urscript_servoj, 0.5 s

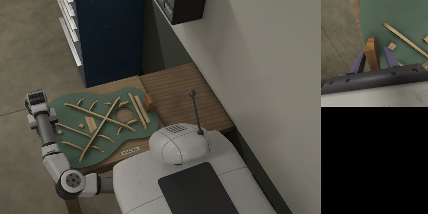R joints -85 108 79 83 73 103 -1, 651 360 38, -1 0 -100, 0 -100 0, 50. Torso joints 457. Base. Camera -342 364 1404, 54 -30 -78, -40 -91 7
servoj([-1.4892, 1.8849, 1.3819, 1.4532, 1.2709, 1.7912, -0.0239])
rq_move(138)
set_torso([0.457])
set_base([0.000, 0.000, 0.0000])

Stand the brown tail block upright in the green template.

servoj([-1.4863, 1.8859, 1.3785, 1.4492, 1.2709, 1.7954, -0.0240])
set_torso([0.498])
set_base([0.000, 0.000, -0.0001])
